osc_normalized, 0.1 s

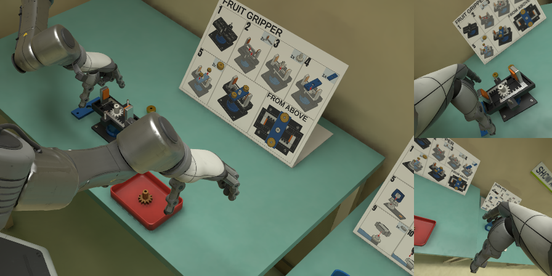R 471 -457 256, 0 0 -100, 100 0 0, 104, tips 9 -10 133, 25 112 135, 7 113 135, -11 113 131. L 465 50 103, 3 1 -100, -95 -31 -3, 74, tips 9 10 133, 16 -113 134, 6 -47 80, -11 -43 71. Base. Camera 92 -1075 1132, 38 60 -70, 89 -45 9

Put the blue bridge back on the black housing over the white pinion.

[0.000, 0.000, 0.000, 0.000, 0.000, 0.000, -1.00, 0.000, 0.000, 0.000, 0.000, 0.000, 0.000, 0.000, 0.000, 0.000, 0.000, 0.000, 0.000, -0.028, 0.100, -0.076, 0.005, 0.002, 0.026, -0.42, 0.000, 0.000, 0.000, 0.000, 0.000, 0.000, 0.000, 0.000, 0.000, 0.000, 0.000, 0.000, 0.000, 0.000, 0.000]
